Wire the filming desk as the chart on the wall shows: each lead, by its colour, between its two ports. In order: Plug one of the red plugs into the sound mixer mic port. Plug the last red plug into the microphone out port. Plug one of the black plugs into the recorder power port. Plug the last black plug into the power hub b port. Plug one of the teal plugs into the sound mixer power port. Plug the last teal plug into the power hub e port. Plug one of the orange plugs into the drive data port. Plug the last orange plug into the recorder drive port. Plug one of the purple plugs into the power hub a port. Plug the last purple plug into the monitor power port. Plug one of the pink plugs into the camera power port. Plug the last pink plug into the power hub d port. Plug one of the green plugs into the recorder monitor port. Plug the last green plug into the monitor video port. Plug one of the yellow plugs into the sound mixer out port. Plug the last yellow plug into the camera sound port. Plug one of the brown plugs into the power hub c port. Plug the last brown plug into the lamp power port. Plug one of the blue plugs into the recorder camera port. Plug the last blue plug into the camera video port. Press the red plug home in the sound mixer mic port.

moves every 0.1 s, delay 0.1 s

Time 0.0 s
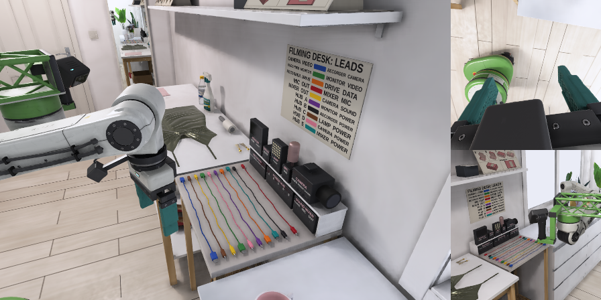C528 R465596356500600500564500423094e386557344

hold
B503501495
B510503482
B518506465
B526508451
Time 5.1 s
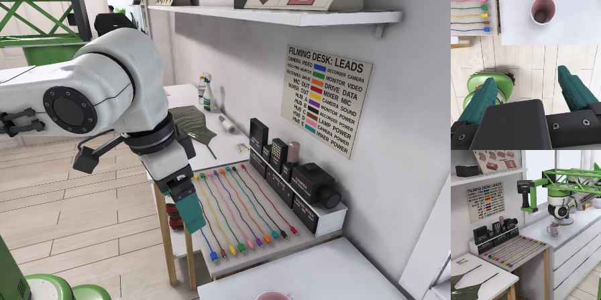C528 R486574340523596515555500417094e392532336

R533510540510490484500e505516496
R534508544510491483500e507518496
R534505547511491482500e508519496
R533502549513492481500e508520496
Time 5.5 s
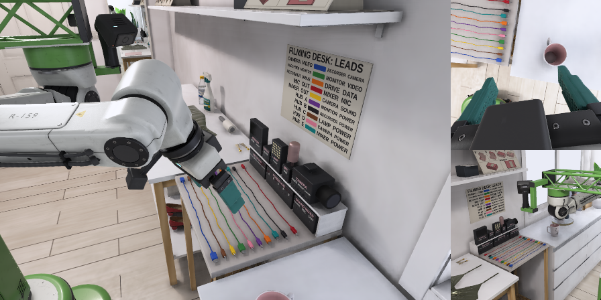C528 R501578357541585532566496425094e395539335

R531499551514494481500e508521496
R529496552515496481500e509523497
R527493551515497481500e510524498
R525491548516499482500e510525498
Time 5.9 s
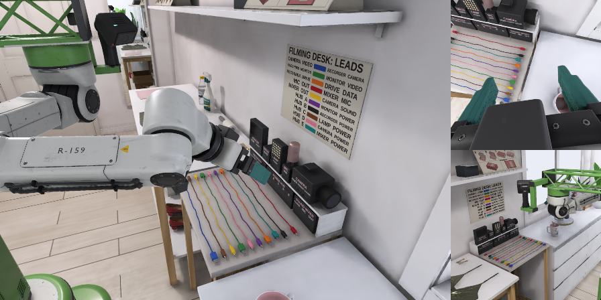C528 R515577379559563551570492429094e399548333

R522488545516502483500e510525499
R520487541517504484500e510526500
R518488537517506486500e511528501
R516490531516508488500e512526502
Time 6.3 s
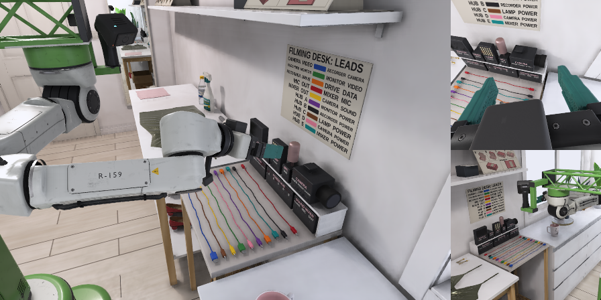C528 R524573397572534560566492425094e404558333

R513493527516510491500
R511498522515512494500
R509502518513513496500e511526504
R507506514511513499500
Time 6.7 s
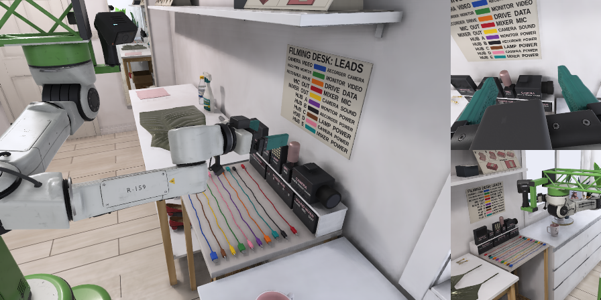C528 R530570408584511553553502415094e409568335

R506512511509514502500e513523506
R505514509506514504500e514523507
R504519509502513506500e516520507
R503522509497512508500e519514508
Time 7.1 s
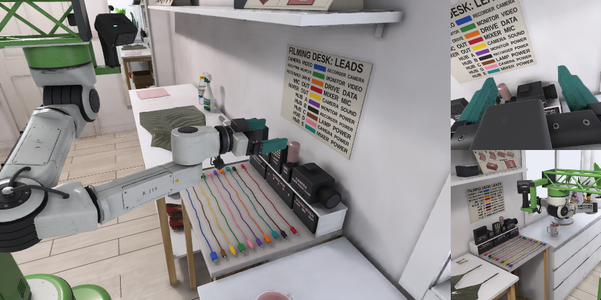C528 R533575412592508539537513408094e414576337

R501525509493510510500e521510508
R498529509489508513500e521508508
R495534508487506515500e521508509
R492537507486504517500e520508510
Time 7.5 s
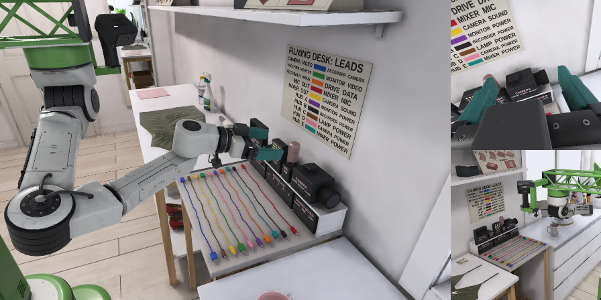C528 R533587417593528522520507402094e424582341

R490542503486503519500e518512510
R490542500487501520500e514515510
R491540497490500520500e510516510
R491537496493499519500e507517510
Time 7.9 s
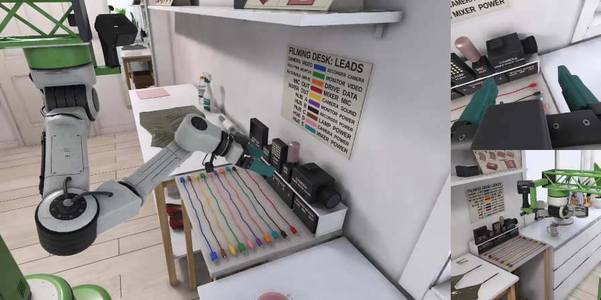C528 R529605418582556511518494402094e430588345

R490535496495498518500e504518509
R489532498497497517500e503517508
R489527500498496515500e502515508
R489524501499496514500e502513508
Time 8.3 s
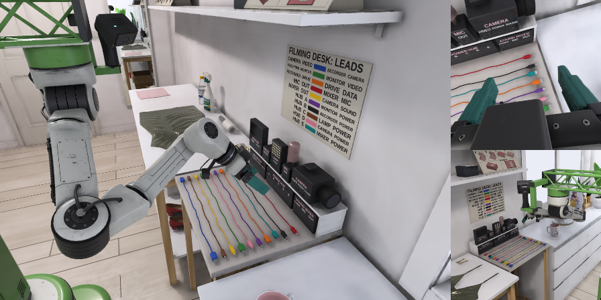C528 R524620416564576510524493403094e431596349

R489521501499496513500e501511507
R489518502500496511500e501510506
R490514503500496509500e501509505
R491511503500497507500
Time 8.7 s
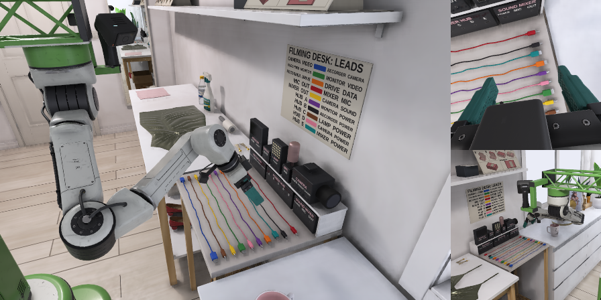C528 R520629417550586513531497405094e432600352

R493507503500497505500e500505503
R496505502500498503500
R498503501500499502500
hold
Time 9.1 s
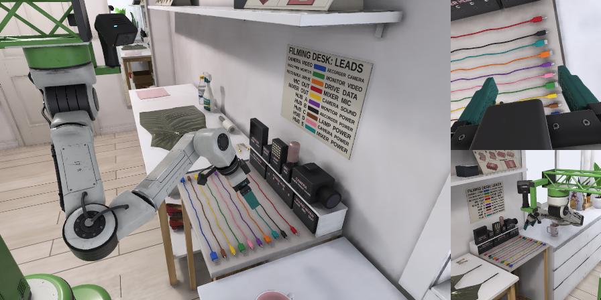C528 R517632418543589515534500406094e432602353

hold
R500500505
R499502512500499500497
R499504521
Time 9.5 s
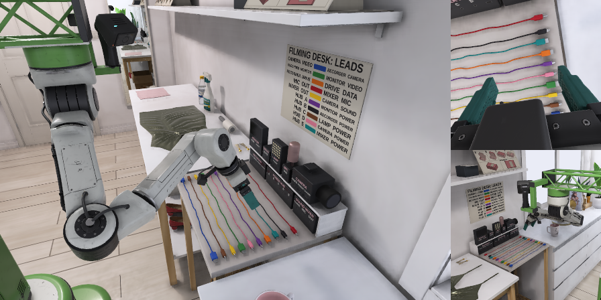C528 R517632420543589515535500406094e433602353

R499506527500499500494
R499508533500498500500
R498509535500497500497
R498509535
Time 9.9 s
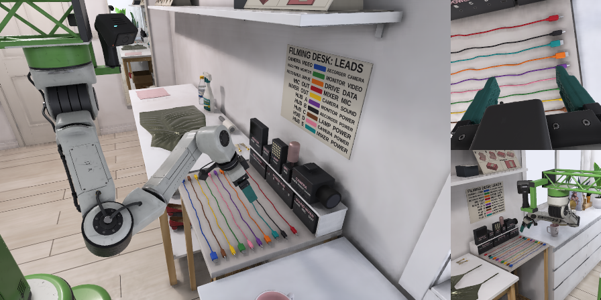C528 R517635432542589517537500407085e440606360

R498508535500498500500
R498508535501498500500e518505518
R498509535501497500496
R498508532
